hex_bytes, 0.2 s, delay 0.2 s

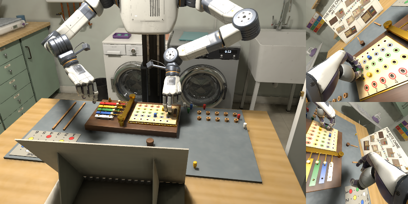R -260 468 895, 1 100 0, 78 0 -63, 30, tips 15 16 124, 15 77 125, 6 44 74, -10 40 66, -22 39 59. L 56 561 966, 3 100 -7, 15 7 99, 4, tips 15 -37 124, 24 -54 125, 6 -57 125, -10 -43 56, -22 -42 51. Base. Camera 1490, -1 48 88, 100 2 0

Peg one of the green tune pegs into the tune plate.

800800800800800800B1380080080080080080080080080080080080080080080080080181E800800800FFF800800800800800800800800800800800800800800800800800800
